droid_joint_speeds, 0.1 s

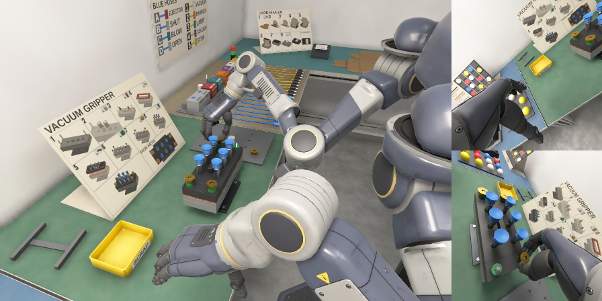R joints -45 62 69 94 -23 -104 -75, 527 -105 935, 0 0 -100, 67 74 0, 18, tips 16 29 124, 24 63 125, 6 62 125, -10 41 57, -21 41 52. L joints -74 -65 113 130 74 -87 14, 335 357 999, 0 0 -100, -100 0 0, 96, tips 15 12 123, 21 -106 124, 4 -106 125, -13 -107 122, -28 -104 102. Torso joints 555. Base. Camera 210 572 1411, 32 -75 -57, -92 -40 0

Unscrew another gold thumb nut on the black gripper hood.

[0.00, 0.00, 0.00, 0.00, 0.00, 0.00, 0.00, 0.82, -0.001, -0.106, 0.025, 0.006, 0.066, 0.016, 0.000, 0.061, 0.020, 0.014, -0.013, 0.003, 0.000, 0.000, 0.000, 0.00, 0.00, 0.00, 0.00, 0.00, 0.00, 0.00, 0.00, 0.000, 0.000, 0.000, 0.000, 0.000, 0.000, 0.000, 0.000, 0.000, 0.000, 0.000, 0.000, 0.000, 0.000, 0.000, 0.000, 0.000, 0.000, 0.00]
